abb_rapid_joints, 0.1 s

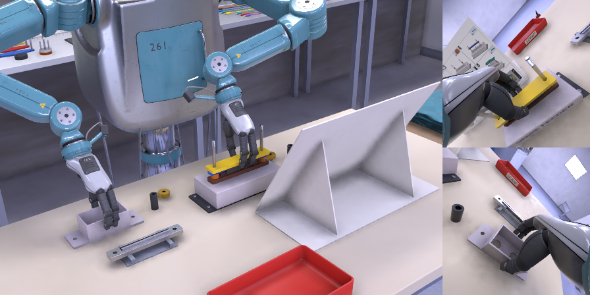R joints 65 80 -102 125 16 -46 81, 375 -344 42, 0 0 -100, 100 -1 0, 67, tips 15 6 124, 24 87 125, 6 87 125. L joints 85 12 -110 110 37 -84 109, 419 -1 90, 0 0 -100, -100 1 0, 32, tips 15 -20 125, 24 -67 126, 7 -68 125. Torso joints 381. Base. Camera 1396 -706 713, -75 50 -44, 57 82 -3
T_ROB_R: MoveAbsJ [65.0,80.4,-102.5,125.3,16.2,-45.8,80.8], vmax, fine, tool0;
T_ROB_R: g_MoveTo 66.6;
T_ROB_R: Set_thumb [15.3,5.6,124.3];
T_ROB_R: Set_index [24.1,87.1,125.2];
T_ROB_R: Set_middle [6.2,87.3,125.3];
T_ROB_L: MoveAbsJ [85.2,12.3,-109.7,110.3,36.9,-83.6,109.2], vmax, fine, tool0;
T_ROB_L: g_MoveTo 32.4;
T_ROB_L: Set_thumb [14.7,-20.2,124.6];
T_ROB_L: Set_index [24.1,-67.2,125.6];
T_ROB_L: Set_middle [6.9,-68.0,125.2];
Set_torso [380.7];
Set_base [0.0,0.0,0.0];

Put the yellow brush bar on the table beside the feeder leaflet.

T_ROB_R: g_MoveTo 67.5;
T_ROB_R: Set_thumb [15.6,5.5,124.3];
T_ROB_R: Set_index [24.0,87.3,125.2];
T_ROB_R: Set_middle [6.1,87.7,125.3];
T_ROB_L: g_MoveTo 14.7;
T_ROB_L: Set_thumb [15.8,-36.3,121.5];
T_ROB_L: Set_index [23.3,-60.6,124.0];
T_ROB_L: Set_middle [5.7,-59.7,123.0];
